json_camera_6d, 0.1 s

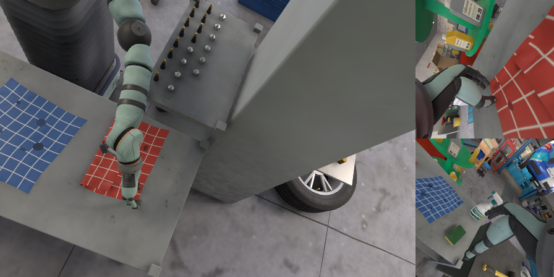R -603 -377 592, -27 34 90, -33 84 -42, 81, tips 13 -10 103, 18 89 104, 3 90 105. L -208 164 838, 9 42 90, 3 -91 42, 27, tips 13 -20 104, 18 -59 106, 4 -59 105. Camera 1765, 27 -35 -90
{"right": {"position": [-0.603, -0.377, 0.592], "rotation": [0.903, 0.414, 0.116, -0.332, 0.843, -0.423], "gripper": 0.081, "thumb": [0.013, -0.010, 0.103], "index": [0.018, 0.089, 0.104], "middle": [0.003, 0.090, 0.105]}, "left": {"position": [-0.208, 0.164, 0.838], "rotation": [-0.996, 0.009, 0.093, 0.031, -0.908, 0.418], "gripper": 0.027, "thumb": [0.013, -0.020, 0.104], "index": [0.018, -0.059, 0.106], "middle": [0.004, -0.059, 0.105]}}

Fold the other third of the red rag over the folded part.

{"right": {"position": [-0.603, -0.377, 0.592], "rotation": [0.903, 0.414, 0.116, -0.332, 0.843, -0.423], "gripper": 0.081, "thumb": [0.013, -0.010, 0.103], "index": [0.018, 0.089, 0.104], "middle": [0.003, 0.090, 0.105]}, "left": {"position": [-0.210, 0.167, 0.847], "rotation": [-0.996, 0.011, 0.093, 0.030, -0.907, 0.419], "gripper": 0.027, "thumb": [0.013, -0.019, 0.104], "index": [0.017, -0.060, 0.105], "middle": [0.004, -0.059, 0.105]}}
